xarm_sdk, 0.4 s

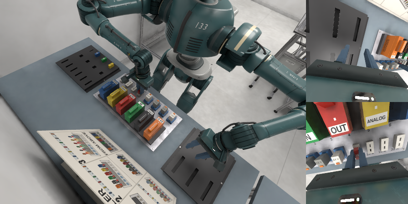R 329 -39 28, 0 0 -100, 0 -100 0, 12. L 408 330 63, 26 -33 -91, 0 -94 34, 46. Base. Camera 689 272 668, -46 -29 -84, -66 74 11
right.set_servo_cartesian([329.0, -38.6, 27.7, -179.9, 0.0, 0.0])
right.set_gripper_position(93)
left.set_servo_cartesian([407.7, 329.7, 63.3, 159.5, -14.2, 5.1])
left.set_gripper_position(354)
base.move(0.0, 0.0, 0.0)

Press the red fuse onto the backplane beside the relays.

right.set_servo_cartesian([329.2, -39.5, 19.6, -179.9, 0.1, 0.1])
right.set_gripper_position(0)
left.set_servo_cartesian([408.1, 329.8, 63.0, 159.5, -14.2, 5.1])
base.move(-0.1, -0.1, 0.0)
